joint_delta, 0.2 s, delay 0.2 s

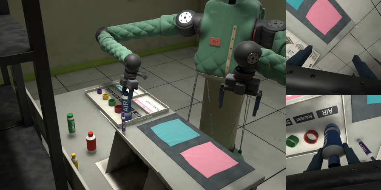R joints 45 74 -55 132 -116 90 -95, 576 -388 135, 18 -10 -98, 50 87 0, 51. L joints 74 40 -56 102 81 -115 57, 784 203 348, 0 0 -100, 0 100 0, 110. Torso joints 644. Base. Camera 1736 300 871, -79 -40 -47, -46 89 1

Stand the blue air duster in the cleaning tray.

R489497494495486490500494 B500500500
